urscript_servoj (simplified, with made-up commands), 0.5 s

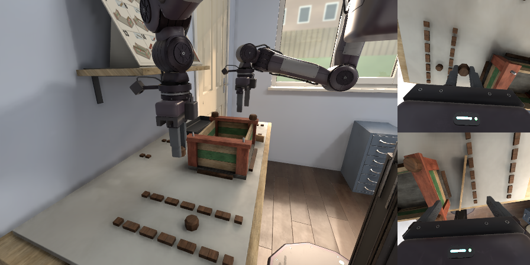R joints 3 -8 -14 104 -20 -110 33, 436 -79 153, 0 0 -100, 0 -100 0, 110. L joints 76 61 -96 87 -71 -6 127, 477 366 136, 0 0 -100, 20 -98 0, 26. Torso joints 946. Camera 251 702 323, 43 -83 -34, -89 -45 -3
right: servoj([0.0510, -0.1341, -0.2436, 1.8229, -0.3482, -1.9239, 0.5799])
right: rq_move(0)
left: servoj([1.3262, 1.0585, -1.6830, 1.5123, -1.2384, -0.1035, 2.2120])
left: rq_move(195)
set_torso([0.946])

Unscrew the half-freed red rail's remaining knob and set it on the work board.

right: servoj([0.0511, -0.1343, -0.2424, 1.8229, -0.3483, -1.9236, 0.5789])
left: servoj([1.2317, 1.0934, -1.7246, 1.3070, -1.0918, -0.0419, 1.8911])
left: rq_move(255)
